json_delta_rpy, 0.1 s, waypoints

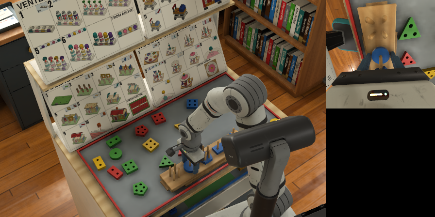R 390 125 886, 0 0 -100, 98 22 0, 57. Base. Camera -503 559 2299, 63 -24 -74, -38 -92 -3

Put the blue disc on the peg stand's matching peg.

{"arm": {"position": {"x": 0.0, "y": 0.0, "z": -0.5}, "rotation": {"roll": -0.1, "pitch": 0.1, "yaw": -0.5}, "grip": 0.57}, "base": {"forward": 0.8, "left": 0.0, "turn_left": 0.0}}
